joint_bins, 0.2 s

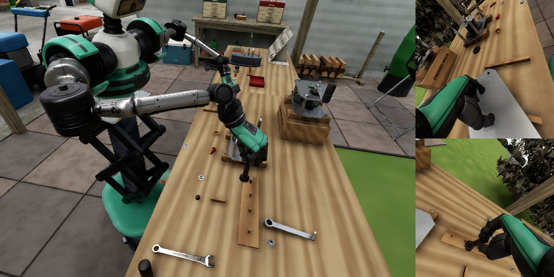R joints 101 47 -91 85 -111 64 -137, 640 -220 1023, 0 0 -100, 100 0 0, 7, tips 16 35 124, 24 57 125, 7 58 125, -10 43 56, -22 41 51. L joints 93 96 -106 112 103 -44 -41, 404 381 870, -2 7 -100, -69 72 6, 35, tips 15 -13 124, 15 -82 125, 6 -44 74, -10 -40 66, -21 -39 60. Torso joints 262. Base. Camera 662 -687 1447, -24 74 -62, 93 35 5

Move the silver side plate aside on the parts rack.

128 128 128 128 128 128 128 0 128 128 128 128 128 128 128 128 128 128 128 128 128 128 128 128 128 128 128 128 129 127 99 128 128 128 128 128 128 128 128 128 128 128 128 128 128 128 128 128 128 128
